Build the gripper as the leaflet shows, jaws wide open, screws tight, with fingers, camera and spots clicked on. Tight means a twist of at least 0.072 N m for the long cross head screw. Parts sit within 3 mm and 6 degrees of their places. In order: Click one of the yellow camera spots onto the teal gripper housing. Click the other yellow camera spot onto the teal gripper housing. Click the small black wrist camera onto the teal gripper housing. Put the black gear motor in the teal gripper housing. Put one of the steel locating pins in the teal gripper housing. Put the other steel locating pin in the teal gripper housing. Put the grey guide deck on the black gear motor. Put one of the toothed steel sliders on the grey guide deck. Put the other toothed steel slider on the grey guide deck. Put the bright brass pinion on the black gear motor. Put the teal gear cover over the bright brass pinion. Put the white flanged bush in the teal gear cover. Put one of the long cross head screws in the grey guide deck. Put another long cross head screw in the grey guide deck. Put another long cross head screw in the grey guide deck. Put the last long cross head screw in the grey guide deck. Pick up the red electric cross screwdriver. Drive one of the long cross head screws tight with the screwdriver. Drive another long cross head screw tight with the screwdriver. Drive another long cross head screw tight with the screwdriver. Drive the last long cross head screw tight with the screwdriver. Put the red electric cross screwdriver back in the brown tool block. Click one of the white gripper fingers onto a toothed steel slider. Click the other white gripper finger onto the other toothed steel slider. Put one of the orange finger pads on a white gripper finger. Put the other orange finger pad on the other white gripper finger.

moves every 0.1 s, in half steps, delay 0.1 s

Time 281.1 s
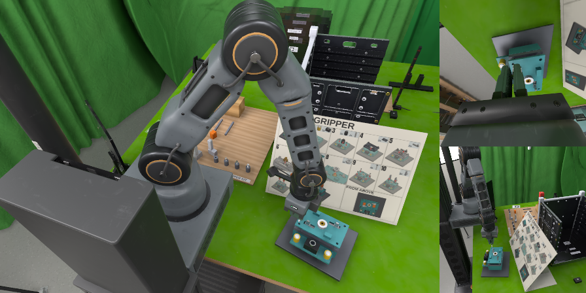C545 R539680357499600500558500581008e508551359

hold
hold
R502504499
R502508499
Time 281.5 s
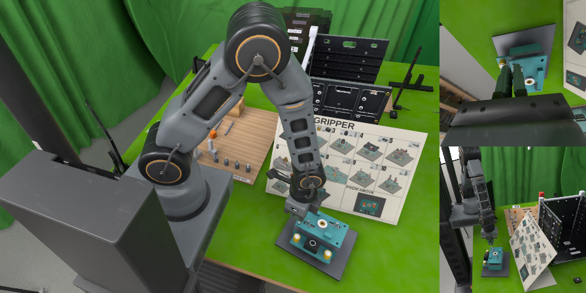C545 R539681357500600500558500581008e509551358

R500514500
R500520500
R500526500
R500528500
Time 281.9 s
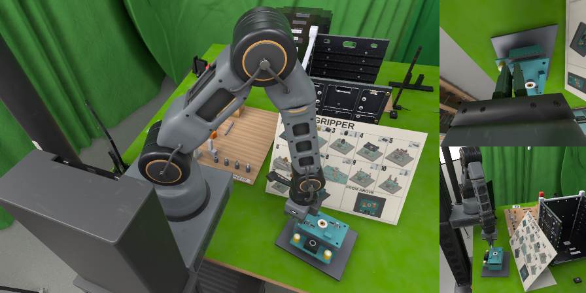C545 R539684357500600500558500581008e511553358

R500524500
R500518500
R500510500
hold
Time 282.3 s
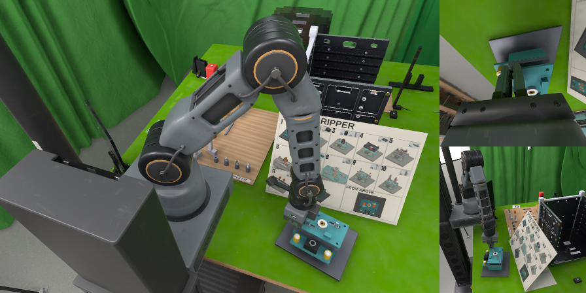C545 R539688357500600500558500581008e515557358

hold
R500500500500500500510
R500500500500500500505
hold
hold
